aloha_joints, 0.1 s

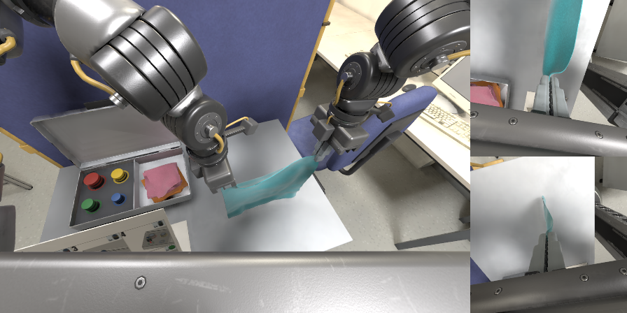R joints 124 35 -113 135 -65 22 82, 377 -214 295, -9 5 -100, -95 -29 7, 2. L joints 117 7 -95 139 -60 9 -27, 303 21 293, -1 -18 -98, -95 -29 6, 2. Torso joints 790. Base. Head 0 56. Camera 121 0 673, 56 0 -83, 0 -100 0
[2.050, 0.115, -1.659, 2.425, -1.048, 0.161, -0.464, 0.02, 2.162, 0.610, -1.970, 2.359, -1.139, 0.386, 1.437, 0.02, 0.790, 0.000, 0.000, 0.000, -0.002, 0.981]

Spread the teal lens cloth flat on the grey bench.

[2.004, 0.129, -1.697, 2.406, -1.060, 0.121, -0.520, 0.00, 2.115, 0.592, -1.985, 2.322, -1.138, 0.344, 1.410, 0.01, 0.790, 0.000, 0.000, 0.000, -0.002, 0.981]
